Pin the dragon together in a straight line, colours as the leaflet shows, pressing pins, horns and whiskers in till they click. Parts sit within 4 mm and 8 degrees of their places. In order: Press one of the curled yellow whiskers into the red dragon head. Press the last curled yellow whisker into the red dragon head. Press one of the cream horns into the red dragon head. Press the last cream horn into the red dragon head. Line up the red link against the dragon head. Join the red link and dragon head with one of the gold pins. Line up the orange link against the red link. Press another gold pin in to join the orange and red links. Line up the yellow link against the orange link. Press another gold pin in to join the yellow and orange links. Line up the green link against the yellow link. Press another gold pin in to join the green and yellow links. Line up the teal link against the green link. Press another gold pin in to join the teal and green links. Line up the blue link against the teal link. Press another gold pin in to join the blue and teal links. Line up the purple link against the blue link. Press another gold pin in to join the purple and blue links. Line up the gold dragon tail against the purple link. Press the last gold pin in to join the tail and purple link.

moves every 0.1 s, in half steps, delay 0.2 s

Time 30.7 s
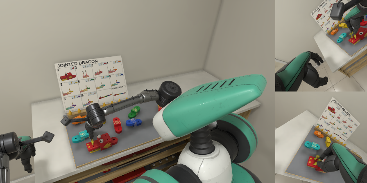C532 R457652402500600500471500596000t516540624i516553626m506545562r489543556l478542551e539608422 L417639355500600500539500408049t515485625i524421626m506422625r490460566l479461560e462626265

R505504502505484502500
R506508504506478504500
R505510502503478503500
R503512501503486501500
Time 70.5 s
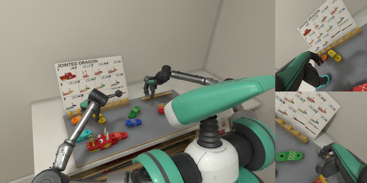C532 R523653489500600499455501589030t515524624i524569626m507569626r490541566l479539560e621615450 L453649430497600507556508417045t515483625i524423626m506423626r490459565l479461559e444638331

R381522508e378506477 L385498530495486498500
R381520508e376514465 L385498530495486498500
R385520506501500502500e373518451 L389498528495486498500
R405518507 L406502524496488500500
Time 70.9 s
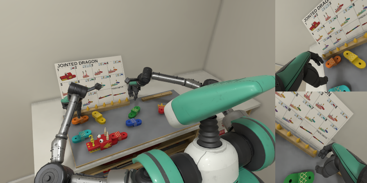C532 R499657490501600499455501589030t515524624i524569626m507569626r490541566l479539560e597616448 L429648436499600503564503423046t515483625i524423626m506423626r490460566l479461559e444638337

R426512506 L430500517496492501500
R461506504503500501500 L461498510
R486500503 L487498505501498502500
hold
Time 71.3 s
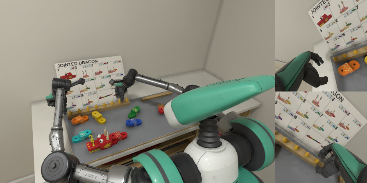C532 R481660491500600499455501589030t515524624i524569626m507569626r490541566l479539560e573620438 L412648440501600499569499427046t515483625i524423626m506423626r490460566l479461559e446636347

hold
hold
hold
hold
